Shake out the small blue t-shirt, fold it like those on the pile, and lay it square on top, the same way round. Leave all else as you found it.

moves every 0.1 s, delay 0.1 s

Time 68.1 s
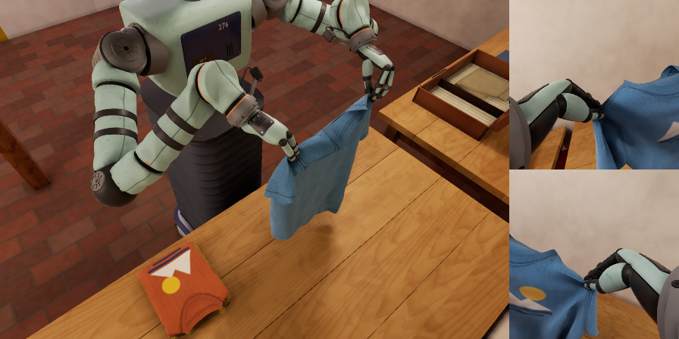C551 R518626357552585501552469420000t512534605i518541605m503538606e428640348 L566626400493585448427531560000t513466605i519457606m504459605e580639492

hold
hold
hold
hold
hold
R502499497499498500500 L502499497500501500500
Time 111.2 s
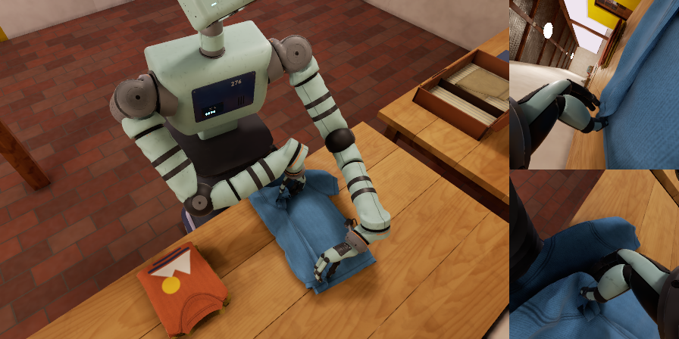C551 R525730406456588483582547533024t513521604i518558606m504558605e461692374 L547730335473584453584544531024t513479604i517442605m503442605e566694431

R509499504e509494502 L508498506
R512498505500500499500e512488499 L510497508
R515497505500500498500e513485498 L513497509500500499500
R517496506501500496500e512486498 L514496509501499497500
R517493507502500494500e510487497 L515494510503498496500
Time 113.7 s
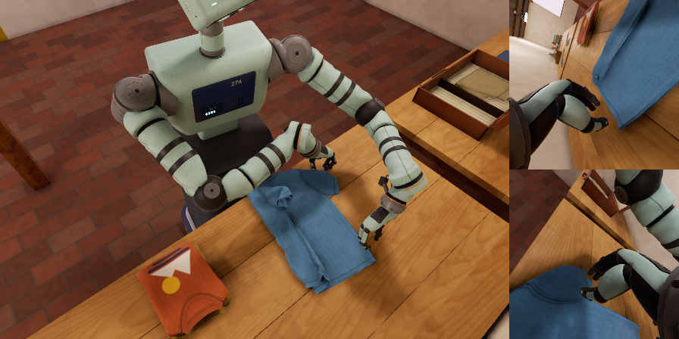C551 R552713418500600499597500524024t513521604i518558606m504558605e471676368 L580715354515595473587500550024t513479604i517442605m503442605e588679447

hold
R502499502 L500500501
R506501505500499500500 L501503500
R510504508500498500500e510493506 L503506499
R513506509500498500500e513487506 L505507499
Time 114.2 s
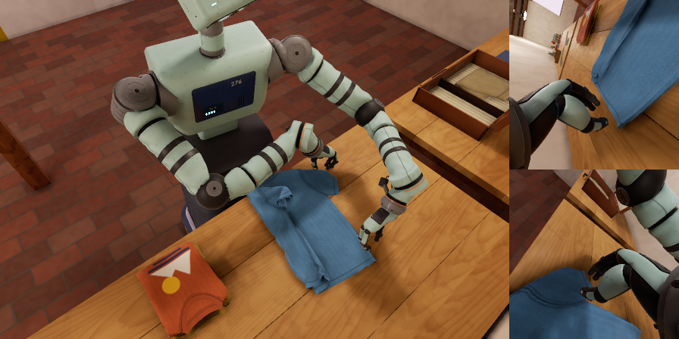C551 R554713420500600500597500525024t513521604i518558606m504558605e472676370 L581716354515595473587500550024t513479604i517442605m503442605e588679447

R514507510501498500500e514486508 L506508499
R513508510501498499500e513487509 L505510499
R511509509500498499500e512488508 L503510499
R509511506500498500500e511490508 L501510499
R506511504500498500500e509491506 L500510500
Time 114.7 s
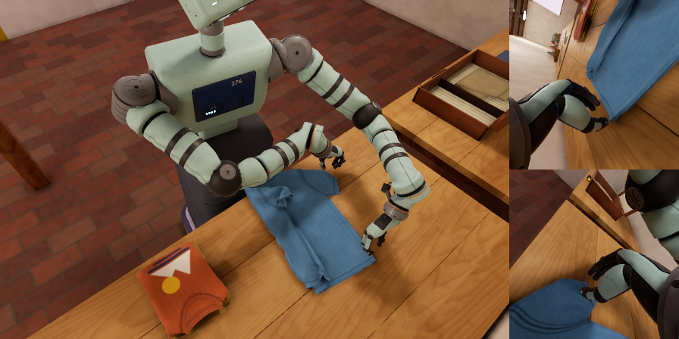C551 R562719425500600500596500529024t513521604i518558606m504558605e479668374 L584723353515595473587500550024t513479604i517442605m503442605e586681445

R503511503500498499500e506492505 L499510501
R501513503e505495505 L499511501
R500515501e503501505 L499511501
R500516501 L499511501
R500515501 L498509500
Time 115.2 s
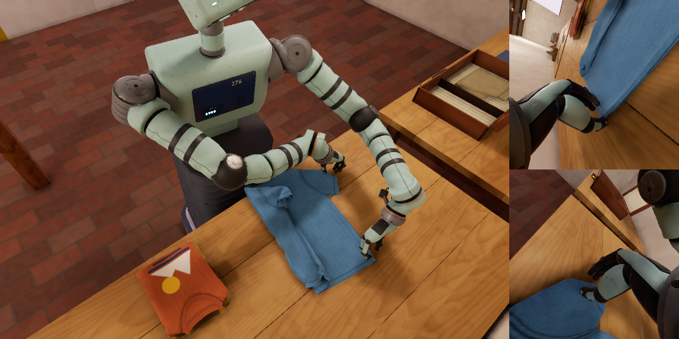C551 R564728426500600500595500531024t513521604i518558606m504558605e483665377 L584730353515595473587500550024t513479604i517442605m503442605e584684445

R499512500 L498507500
R498508500 L499504500
R498503501500500500500 L499501501
hold
hold
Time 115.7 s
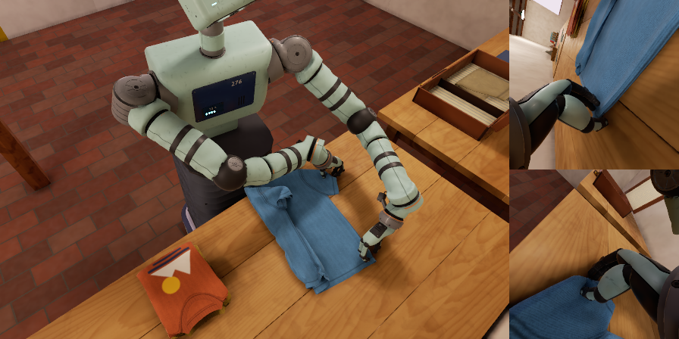C551 R564733426500600500595500531024t513521604i518558606m504558605e482669379 L584733353515595473587500550024t513479604i517442605m503442605e583686445

hold
R499499500 L499499500500501500500
Li501500500
R499500501t500499501 L499499500
L499500500
hold
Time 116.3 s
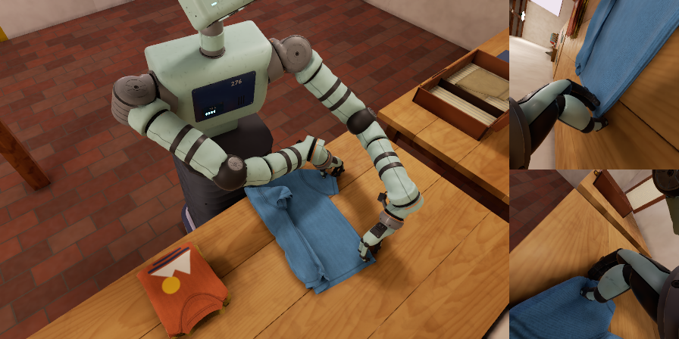C551 R564733426500600500595500531024t512521604i518558606m504558605e483669379 L584733353515595473587501549024t513479604i518442605m503442605e583686444

hold
R499500500 Li500500501
hold
L499501500
hold
L500501500500500499500
hold
Rt501499500
L499501501i500499500
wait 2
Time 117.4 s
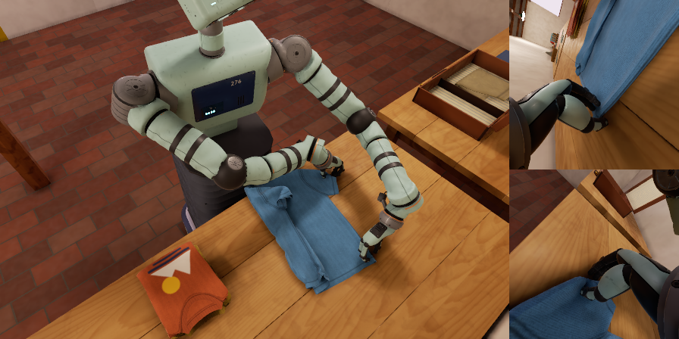C551 R564733426500600500595500531024t512521605i518558606m504558605e483669380 L584733353515595473587501549024t513479604i518443606m503442605e583686444

Rt501499500
Rt500505500i500494500m500496500 Lt500495500i500505500m500505500
hold
Ri500494500m500496500 Li500505500m500505500
R499501500t500506500i500494500m500495500 Lt500496500i500506500m500505500
Ri500494500 Lt500496500i500506500m500505500
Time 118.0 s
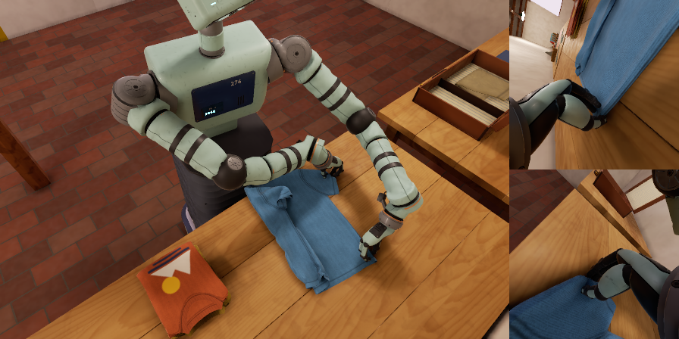C551 R564733426500600500595500531016t512524605i518552606m504554605e483669380 L584733353515595473587501549015t513475604i517447605m503447605e583686444

Rt501506500i500494500m500495500 Lt500496500i501506500m500505500
Rt501507499i500493499m500495500 Lt500496500i501507500m500505500
Rt501507499i500493499m500495500 Lt500496500i500507500m500505500
Rt501507499i500494499m500495500 Lt500496500i500507499m500505500
Ri500495499m500495500 Lt500495500i500508498m500505500
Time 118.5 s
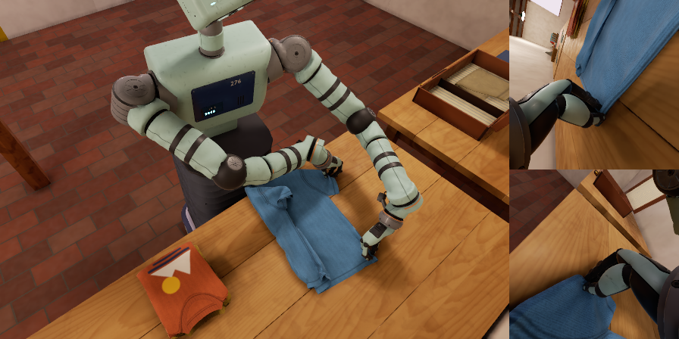C551 R564733426500600500595500531002t512530605i518543605m504547605e483669380 L584733353515595473587501549002t513469605i518455606m503455605e583686444

Rt501500500i500495499m500495500 Lt500495500m500505500
Rm500494500 Lt500494500i500502500m500505500
Rm500494500 Lt500492498i499506498m500502499
Rt501515495i498492496m500496497 Lt502479492i498515494m501507496
Rt503527489i497486493m501493495 Lt504468484i496523488m501511493
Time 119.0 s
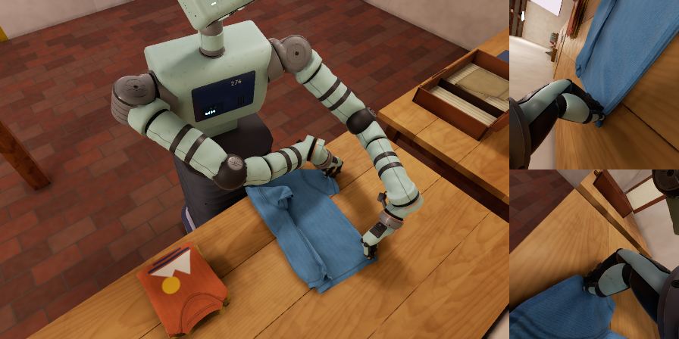C551 R564733426500600500595500531000t512529605i519539605m503541606e483669380 L584733353515595473587500549000t513468606i518457606m503459606e583686444

Rt505536482i496480489m501490493 Lt505465481i496525486m501512493
Rt505533483
R499500500m500489493 Lt507467482i496520488
Rm501488493
Lm501510494
